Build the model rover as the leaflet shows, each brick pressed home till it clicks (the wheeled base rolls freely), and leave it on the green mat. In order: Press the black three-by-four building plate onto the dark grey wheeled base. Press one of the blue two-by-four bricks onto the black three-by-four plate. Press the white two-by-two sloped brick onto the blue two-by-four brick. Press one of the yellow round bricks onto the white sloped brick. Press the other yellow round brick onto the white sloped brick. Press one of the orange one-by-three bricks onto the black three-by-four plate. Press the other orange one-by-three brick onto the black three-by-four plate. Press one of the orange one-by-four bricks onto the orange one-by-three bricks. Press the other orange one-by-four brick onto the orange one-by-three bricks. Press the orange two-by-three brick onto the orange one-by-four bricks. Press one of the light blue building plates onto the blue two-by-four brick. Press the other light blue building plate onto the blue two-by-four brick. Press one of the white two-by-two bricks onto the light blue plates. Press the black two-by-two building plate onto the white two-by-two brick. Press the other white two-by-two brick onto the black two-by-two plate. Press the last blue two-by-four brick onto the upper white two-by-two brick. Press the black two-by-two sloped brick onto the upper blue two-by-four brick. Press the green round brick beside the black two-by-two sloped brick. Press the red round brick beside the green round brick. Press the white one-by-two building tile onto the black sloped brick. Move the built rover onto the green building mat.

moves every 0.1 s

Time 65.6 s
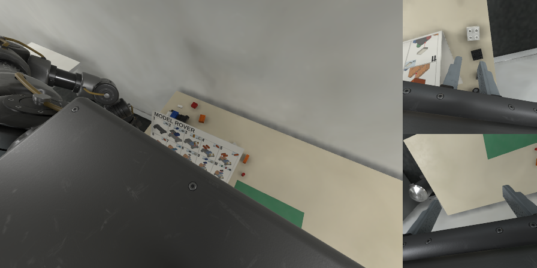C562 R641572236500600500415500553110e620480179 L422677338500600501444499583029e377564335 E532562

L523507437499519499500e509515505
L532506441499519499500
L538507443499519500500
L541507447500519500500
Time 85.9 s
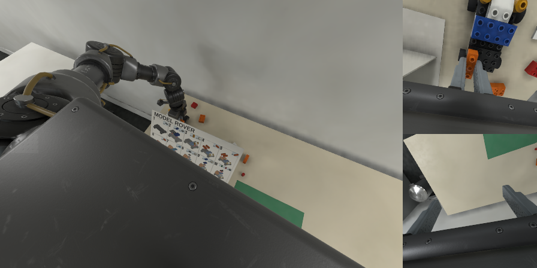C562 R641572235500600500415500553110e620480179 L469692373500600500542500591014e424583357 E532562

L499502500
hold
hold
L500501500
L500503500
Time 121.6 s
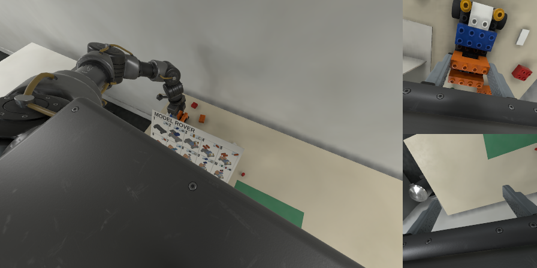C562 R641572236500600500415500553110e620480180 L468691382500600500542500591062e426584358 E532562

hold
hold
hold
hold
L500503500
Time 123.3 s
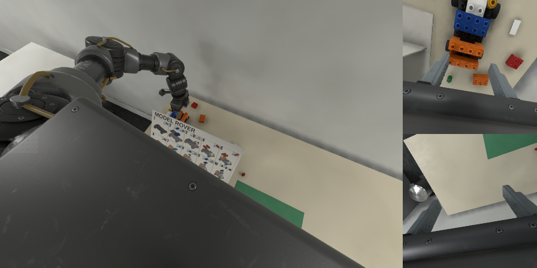C562 R641572236500600500415500553110e620480179 L476682382501600500538500593069e430580360 E532562

L556521508500490500500
L549535506500491500500
L541536505500492500500
L530530503500494500500
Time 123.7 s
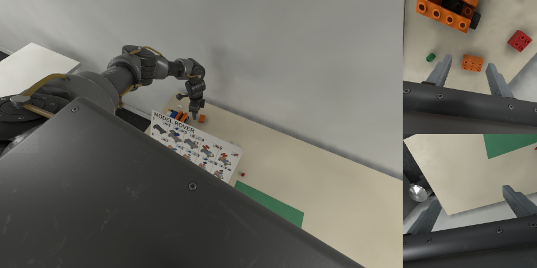C562 R641572235500600500415500553110e619480179 L495692385500600500526500596061e452588358 E532562

L522522502501496500500
L512512501501498500500
hold
L500501500
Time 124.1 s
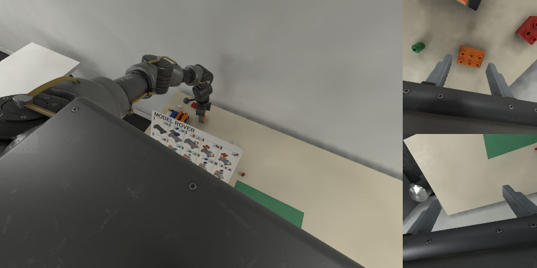C562 R641572236500600500415500553110e619480179 L501698386500600500523500597061e462592354 E532562

hold
hold
hold
L500508501500501500500
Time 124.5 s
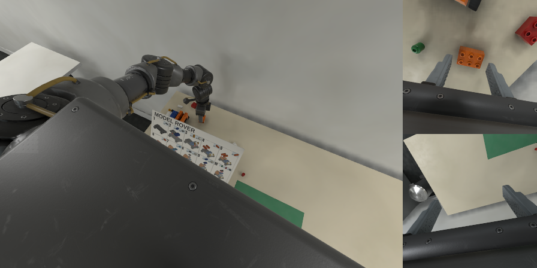C562 R641572235500600500415500553110e620480179 L501698385500600500523500597061e462592354 E532562

L499516501
L499518501
L500513500
L500508501
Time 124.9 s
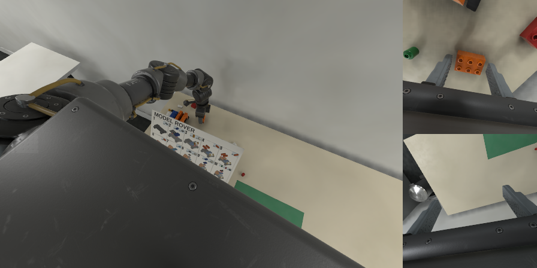C562 R641572236500600500415500553110e620480179 L500703386500600500523500597061e467596351 E532562

L500505499
L500503500
L500501500
hold
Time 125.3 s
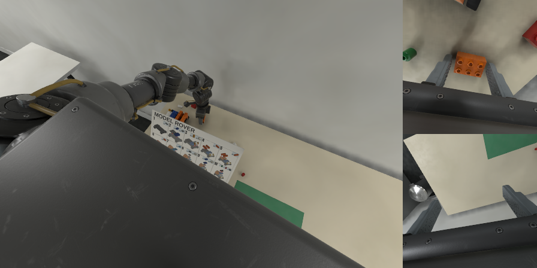C562 R641572236500600500415500553110e620480179 L501705386500600500523500597061e469597350 E532562

L500500500500500500471
hold
hold
hold
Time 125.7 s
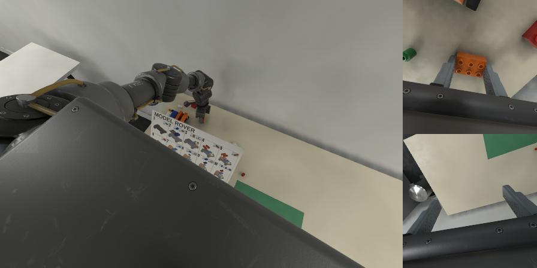C562 R641572236500600500415500553110e620480179 L501705386500600500523500597046e469597350 E532562

hold
hold
L500494499
L498487499500498500500
L490475498500488500500
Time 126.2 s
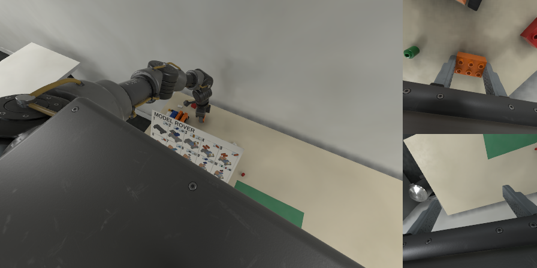C562 R641572236500600500415500553110e620480179 L500702386500600500522500598046e466595352 E532562

L481466496500475500500
L473456495500464500500
L468452494499458500500e442480512
L466455494499455500500e446482507
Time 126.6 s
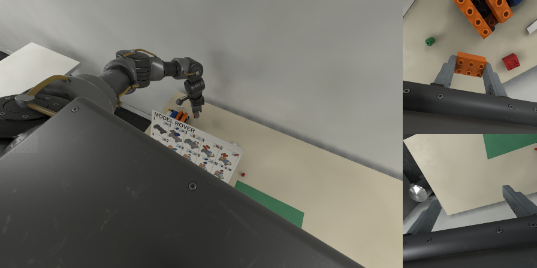C562 R641572235500600500415500553110e620480179 L490685383500600501474499597046e445589357 E532562

L465464493499454500500e452487502
L465481493499453500500e458496496
L464495493499452500500e463502492
L468507493499457500500e470506490
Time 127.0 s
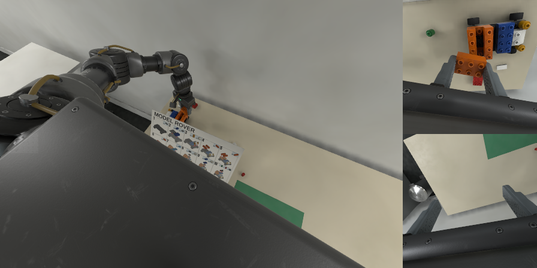C562 R641572236500600500415500553110e620480179 L477679381500600500423500563046e428586357 E532562

L473511494500465500500
L484512496500479500500
L493509499
L499506500
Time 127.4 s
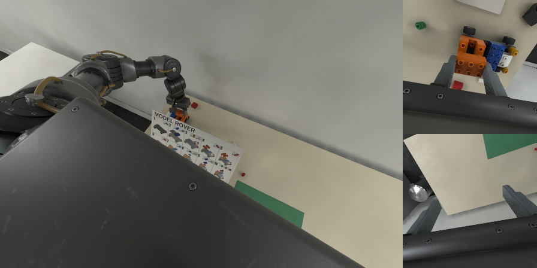C562 R641572236500600500415500553110e620480179 L471683380500600500409500542046e422589354 E532562

hold
hold
hold
L501501499
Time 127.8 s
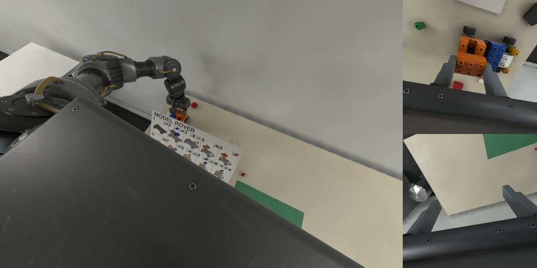C562 R641572236500600500415500553110e620480179 L471683380500600500409500542046e422589354 E532562

hold
L502502500
hold
L500501500
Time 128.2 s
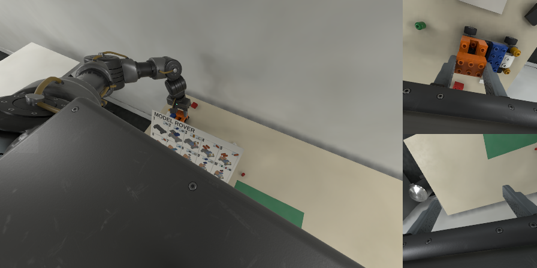C562 R641572236500600500415500553110e620480179 L471684380500600500409500542046e423589354 E532562

hold
hold
hold
L500502499500501500500
L500503499
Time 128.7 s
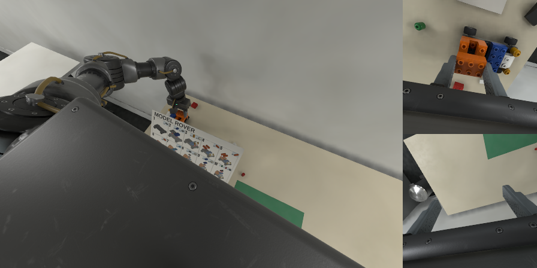C562 R641572236500600500415500553110e620480179 L471684380500600500410500543046e423589354 E532562

L499503499
L499502499
L499501498
L499502498
